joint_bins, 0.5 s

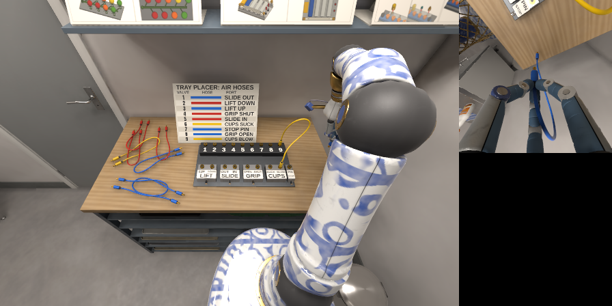R joints 14 19 -6 88 -15 75 42, 469 -216 283, -12 -26 -96, 54 -83 16, 4, tips 0 -12 148, 9 4 148, -9 3 148. Torso joints 594. Base. Head 0 50. Camera 17 151 734, 64 0 -77, 0 -100 0

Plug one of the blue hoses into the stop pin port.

129 96 140 173 119 91 61 0 128 128 128 128 128 128 128 128 128 128 128 128 128 128 128
